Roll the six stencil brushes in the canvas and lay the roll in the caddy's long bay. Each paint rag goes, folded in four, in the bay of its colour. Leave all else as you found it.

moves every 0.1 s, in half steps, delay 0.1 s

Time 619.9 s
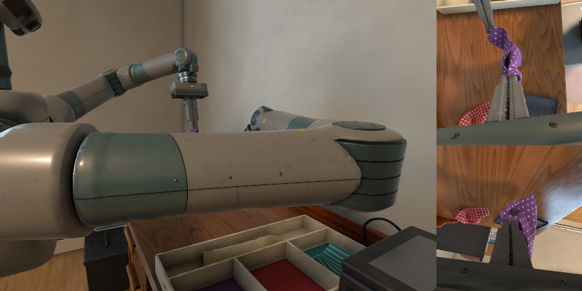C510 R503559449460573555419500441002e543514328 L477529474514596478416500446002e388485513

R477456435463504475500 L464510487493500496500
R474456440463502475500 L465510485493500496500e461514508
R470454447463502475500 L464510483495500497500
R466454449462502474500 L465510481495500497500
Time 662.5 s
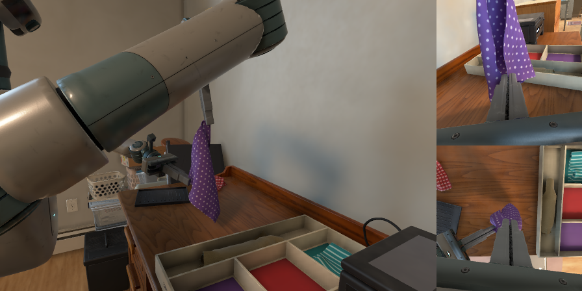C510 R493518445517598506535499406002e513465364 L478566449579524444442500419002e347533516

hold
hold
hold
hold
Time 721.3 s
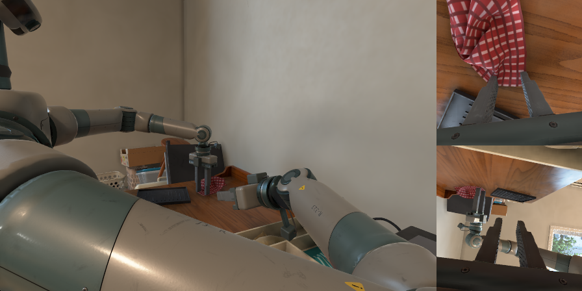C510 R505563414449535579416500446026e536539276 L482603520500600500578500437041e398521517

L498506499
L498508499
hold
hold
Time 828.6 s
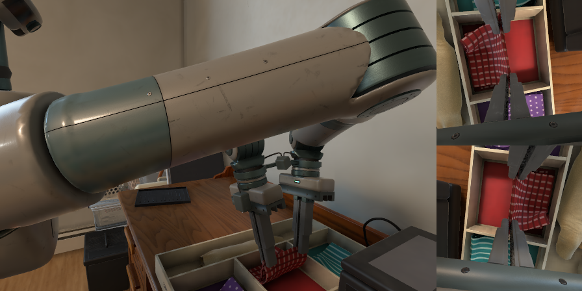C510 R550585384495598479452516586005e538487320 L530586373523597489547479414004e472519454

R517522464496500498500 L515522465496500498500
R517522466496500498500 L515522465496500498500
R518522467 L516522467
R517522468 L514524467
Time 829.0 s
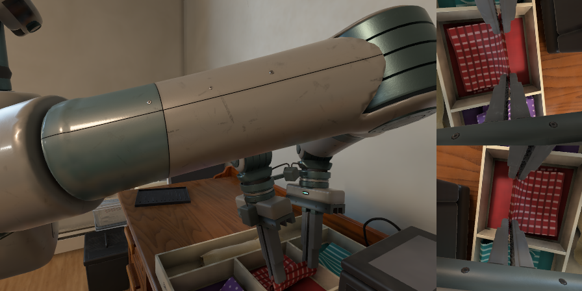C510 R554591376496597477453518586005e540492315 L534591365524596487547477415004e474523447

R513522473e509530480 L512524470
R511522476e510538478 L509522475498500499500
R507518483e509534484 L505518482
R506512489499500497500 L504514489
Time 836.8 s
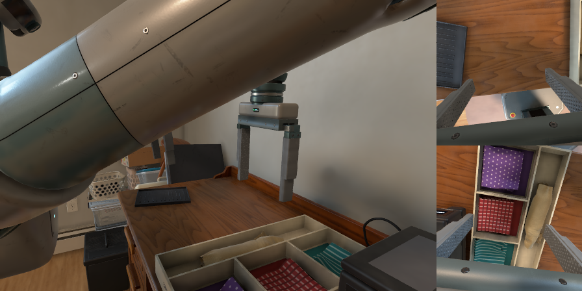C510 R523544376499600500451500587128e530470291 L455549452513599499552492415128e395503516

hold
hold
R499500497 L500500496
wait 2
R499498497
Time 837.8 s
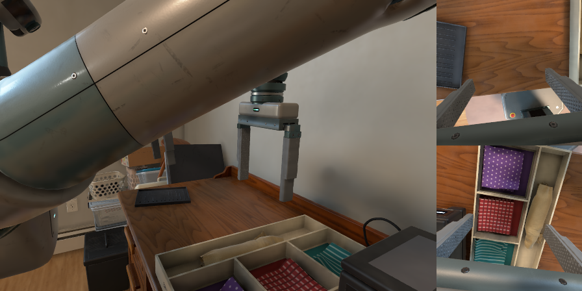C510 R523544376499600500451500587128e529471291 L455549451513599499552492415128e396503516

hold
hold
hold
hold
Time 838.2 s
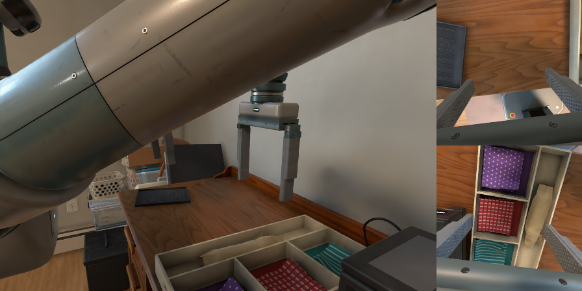C510 R523544376499600500451500587128e529471291 L455549451513599499552492415128e396503516

done
